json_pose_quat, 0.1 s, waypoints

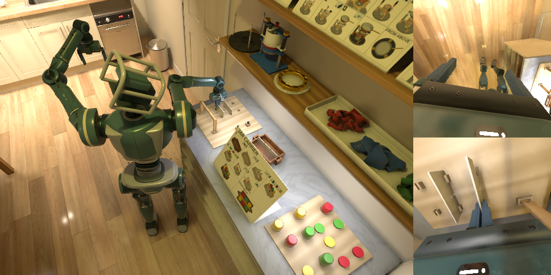R 451 -455 63, 0 0 -100, -36 93 0, 2. L 530 262 417, 0 0 -100, 0 -100 0, 110. Base. Camera -757 -210 1274, 61 -9 -79, -13 -99 1
{"right": {"position": [0.451, -0.455, 0.063], "rotation": [0.002, -0.181, 0.984, -0.002], "gripper": 0.002}, "left": {"position": [0.530, 0.262, 0.417], "rotation": [0.000, -1.000, 0.000, 0.000], "gripper": 0.110}, "base": [0.000, 0.000, 0.000]}

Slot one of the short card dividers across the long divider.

{"right": {"position": [0.412, -0.477, 0.084], "rotation": [0.002, -0.255, 0.967, 0.001], "gripper": 0.000}, "left": {"position": [0.530, 0.262, 0.418]}}
